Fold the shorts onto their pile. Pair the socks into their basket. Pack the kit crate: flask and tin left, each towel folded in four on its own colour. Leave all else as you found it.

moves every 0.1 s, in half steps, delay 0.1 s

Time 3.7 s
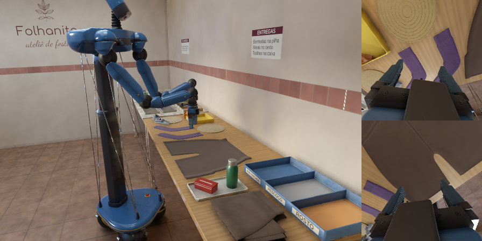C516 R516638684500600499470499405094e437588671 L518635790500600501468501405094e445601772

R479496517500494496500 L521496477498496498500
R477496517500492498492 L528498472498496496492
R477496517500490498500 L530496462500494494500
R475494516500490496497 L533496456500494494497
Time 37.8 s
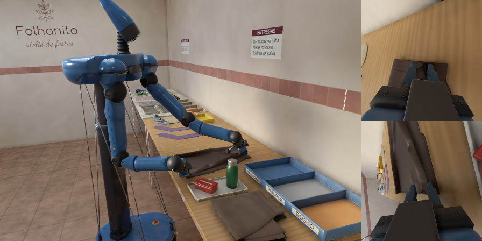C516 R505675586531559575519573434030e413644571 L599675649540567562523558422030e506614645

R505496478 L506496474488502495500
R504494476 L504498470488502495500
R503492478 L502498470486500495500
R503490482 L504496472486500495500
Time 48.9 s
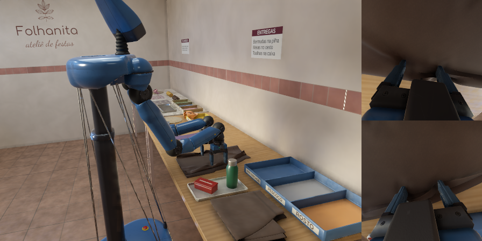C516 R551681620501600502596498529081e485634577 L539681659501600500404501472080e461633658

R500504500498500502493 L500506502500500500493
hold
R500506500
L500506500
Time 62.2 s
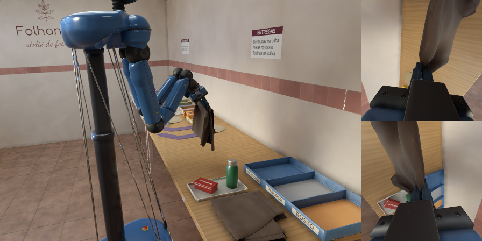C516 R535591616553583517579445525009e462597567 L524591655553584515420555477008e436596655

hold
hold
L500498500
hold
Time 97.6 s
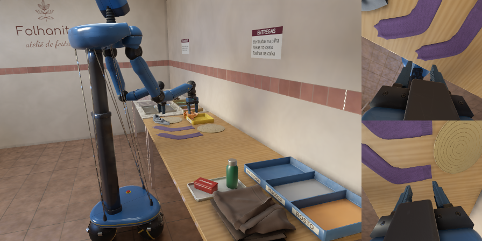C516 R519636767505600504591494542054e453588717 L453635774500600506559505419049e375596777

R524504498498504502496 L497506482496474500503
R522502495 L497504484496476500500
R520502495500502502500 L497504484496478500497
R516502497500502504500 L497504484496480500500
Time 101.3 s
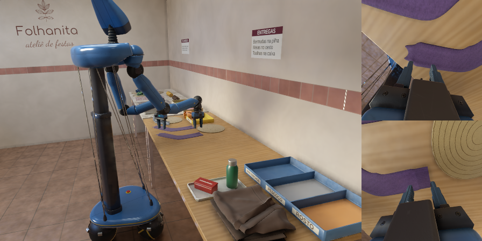C516 R528667765501600501593499538045e462612720 L452667766499600500583501444045e375626776

R496530498 L502528498
R496538498 L500536498
R496540498 L500540498
R496536498 L500536498
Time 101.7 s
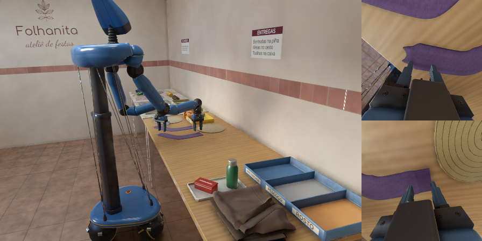C516 R527674765501600501593499538045e462613719 L453673766499600500583501444045e374626776

R498530500 L502530500
R498524500 L502524502
R498518500 L500518502
R498514500 L500514500
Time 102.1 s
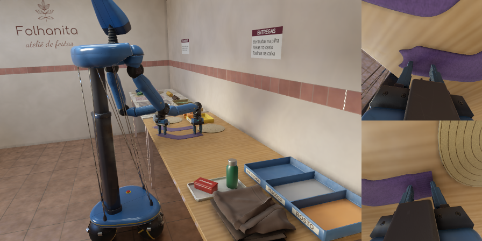C516 R527681764501600501593499538045e462613719 L453679766499600500583501444045e374626776

R500510500 L500512500
R500508500 L500510500
R498508500
R498510500 L500508500
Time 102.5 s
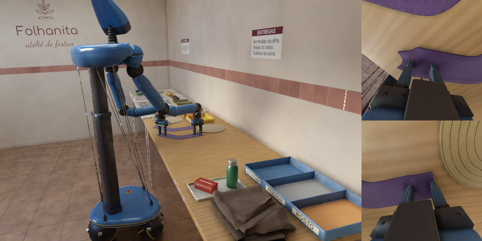C516 R527682764501600501593498538045e462613719 L453681766500600501583501444045e373626776

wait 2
R496510500500500502492 L502508498500500500493
R494510498500500502490 L502508498500500500490
R492508497500500502490 L504508496
R492508497 L506508496498500502490
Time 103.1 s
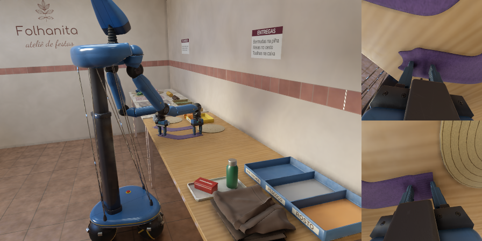C516 R526682764501600502593498538045e461613719 L454681766500600501583501444035e374626776

R490508497 L506508496498500502490
R490508495 L506508496500500500490
R490508493500500500490 L506508496
R490508493500500500490 L506508496500500500493
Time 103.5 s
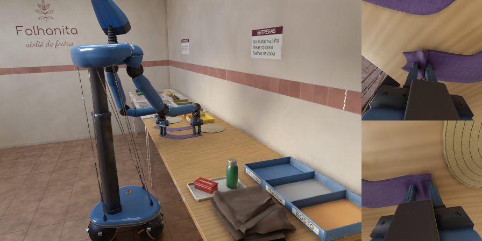C516 R525682764501600502593498538031e460614719 L455681765500600500583501444022e375626776

R492508494498500502490 L506508494
R492510494498500502490 L506506494500500502495
R492510494500500502490 L506506496
R492510494500498502492 L506508498500500500496
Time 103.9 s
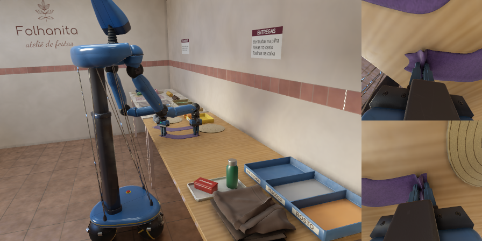C516 R523682763502600502593498538012e458615718 L456681764499600500583501444011e376626776

R494510494 L504508496
R494510496 L502508496500500500503
R496510496498502502495 L502508498500500502495
R496510496
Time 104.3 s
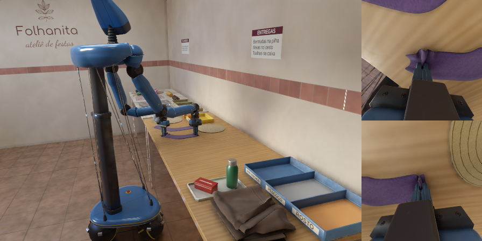C516 R522682763502600502592498538004e457616717 L457681763500600501583501444005e377626775

R496510496500500502500 L502508500
hold
hold
L500508500
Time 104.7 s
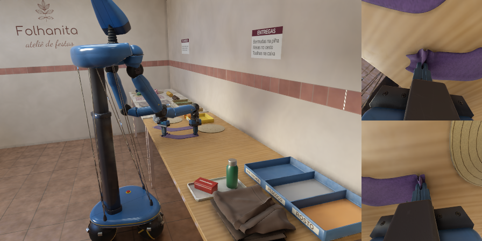C516 R522682763502600502593498538004e457616717 L457681763499600501583501444004e378626775

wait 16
R498502498 L500498500500500498500
R496490498 L500486500
R498478500 L502474500500498498500
R500468502 L502464500500498496500
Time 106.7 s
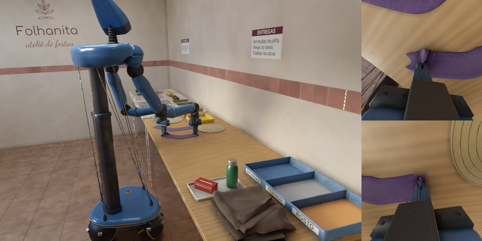C516 R522681762501600502593499538004e457617716 L457679763500600501583500444004e377626775

R498462502 L498462502502500494500
R496458500 L496460504503500492500
R494458502 L494460504503500492500
R494460504 L494462504503500492500
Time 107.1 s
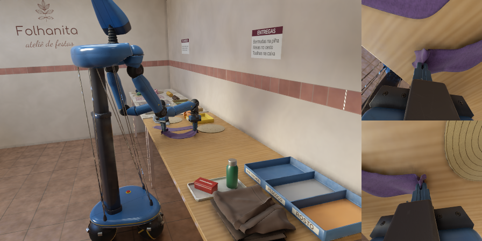C516 R521672763501600502593498538004e456617716 L457670764506600502583496445004e375626775

R493460510 L493462510503502492500
R491458515500500498500 L493460518505502490500
R489458523500502496500 L488460525505502486500
R486460529500502496500 L484460533505502484500
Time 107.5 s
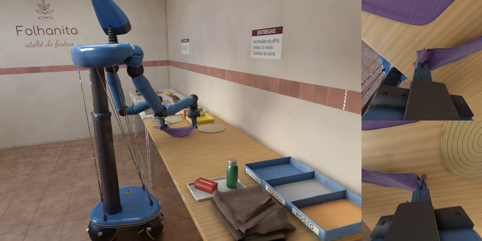C516 R520663765502600502593497538004e456616718 L455662767513599504582492444004e372627776

R484462535502502494500 L484462537505502484500
R484468537502502494500 L484468539505502486500
R484476537500504496500 L482478539505502488500
R486482535500502496500 L484484539505502490500
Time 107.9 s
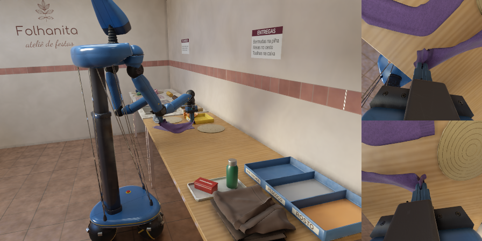C516 R516655773506600503593493536004e455616721 L451654775524597507580484442004e364628778

R486490535502502498500 L485492539504502496500
R484498535 L484498539504502500500
R482500537500502500500 L483500541504500500500
R482500539500502500500 L483500545504500502500
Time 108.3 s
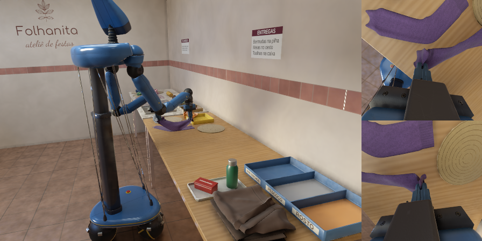C516 R513654781507600503594492534004e454614725 L448652784527596510578484440004e358628778

R479500541 L483500547504502502500
R479502543500502500500 L483500547504502500500
R481500543 L483500547504500500500
R483500541502502500500 L485500545504500502500
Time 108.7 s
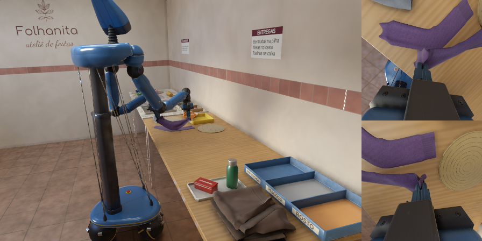C516 R508654790507600503594492533004e454612729 L444652794526596512578486439004e355628778

R486500537 L485500541
R488498533 L486498535
R490500527 L488500529502500500500
R491500521 L493500522
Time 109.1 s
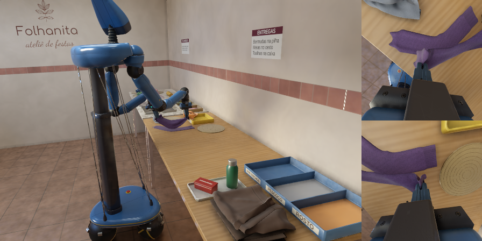C516 R505654798507600503594492532004e454610734 L441652803526596513578487439004e354628778

R495498512 L495500512
hold
hold
hold
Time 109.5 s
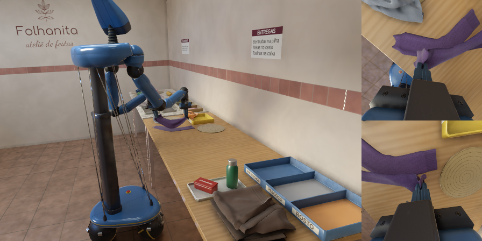C516 R504654801507600503594492532004e454609736 L440652805525596514578488439004e354628777

hold
hold
hold
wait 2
R500508504 L500506504498502502500
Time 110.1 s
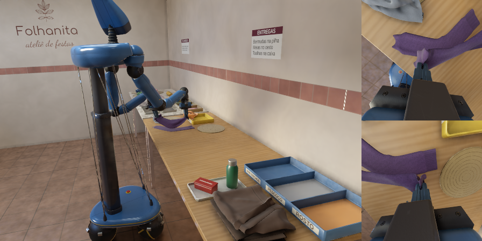C516 R504654801507600503594492532004e454609736 L440652805525596514578488439004e354628777

R501516508498500504500 L499516510496502506500
R503520510498500506500 L499524514495500510500
R503524512 L501528518495500512500
R503528516500500504500 L503530518495500512500
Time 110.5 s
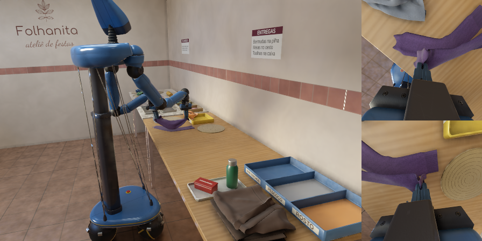C516 R505657802504600502595495532004e455607738 L440657807520597511578490438004e356628778

R503528518500500506500 L501530516495500512500
R503528518500500504500 L499528514495500510500
R501528516500500502500 L501528514495500510500
R501526516 L499530514495500510500
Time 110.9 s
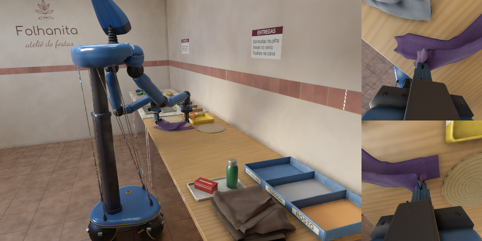C516 R505664806501600501595499532004e458603741 L440663811512599507579494439004e361628780

R501528514 L499530512496500508500
R499530514 L499532512498500506500
R499532514 L501532514498500506500
R501530514 L503532514497500508500
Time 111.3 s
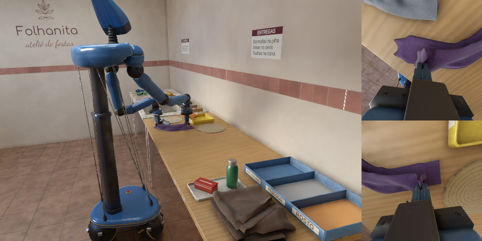C516 R506671809501600501595499532004e459599745 L440671814506600504579497439004e364628781

R501530514 L505530512497500508500
R503530514 L503528510498500506500
R501526512 L499524510498500504500
R499518508 L499520508498500504500
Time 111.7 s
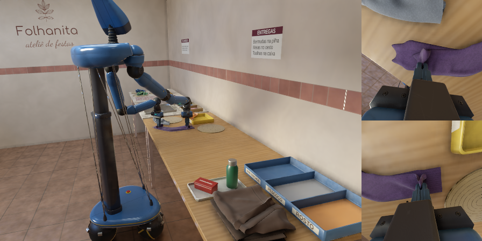C516 R506678812501600501595499532004e462592750 L441677817501600501579500439004e367627783

R498510502e528426540 L500516506
Re522438531
L500502500
hold
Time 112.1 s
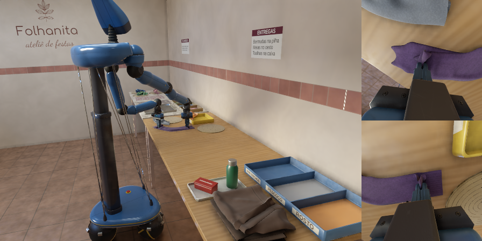C516 R506680813501600501595499532004e467579757 L441680818500600500579500439004e369627784

hold
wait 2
R500500500500500500514 L500500500500500500514
R504502502504502502505e489550477 L498500502500500500505
R504500500508500504511e479582457 L496500504500500500512
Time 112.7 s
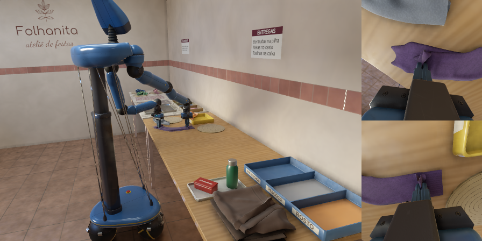C516 R506680813501600502595498532004e467578757 L441680818500600500579501439004e369627784

R504500498512500505500 L494500504
R508498503514500503515 L494500506500500500513
R508500503514500503500 L492502505
R508498503516500505520 L490500507500500500518
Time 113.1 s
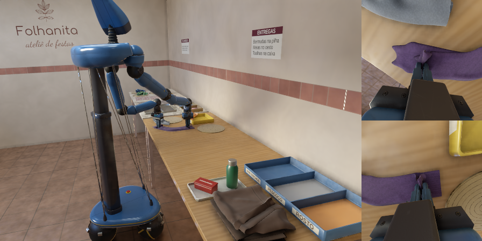C516 R507680813498600509595499532010e464592749 L440680819500600500579500439013e368627784

R506500502516500505500 L492500507
R508498503516500505507 L494500504500500500507
R508498503514500505500 L494498504
R508498503512500503508 L494498504500500500508
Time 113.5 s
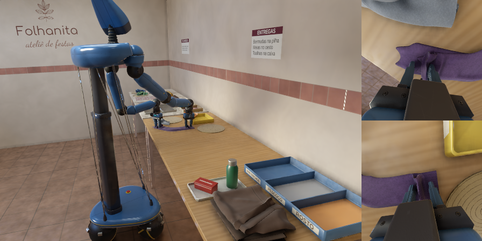C516 R509680814494598521595499531037e464597744 L438680820500600500579500439038e367627784

R504500502508500503500 L496500504
R502500502504500502500 L496500502
R502498502
hold
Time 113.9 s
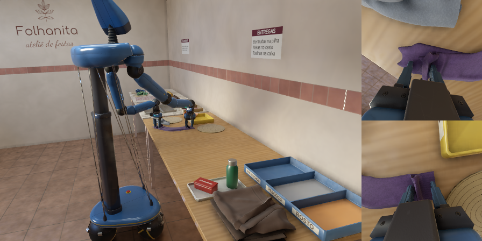C516 R510679815492596527595499531045e465597742 L437680821500600500579500439046e366627784

hold
hold
R498496498 L500494502
R498488498 L498488504
R496480498 L494480504
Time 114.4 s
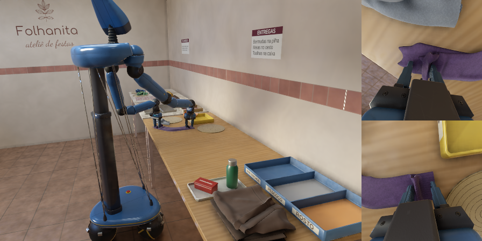C516 R510679815492596527595499531045e465598742 L437679821500600500579500439046e366627784

R496472498 L492472503
R494474498 L494470508
R494476498500500500503 L493472512
R488480495500502500500 L495476512
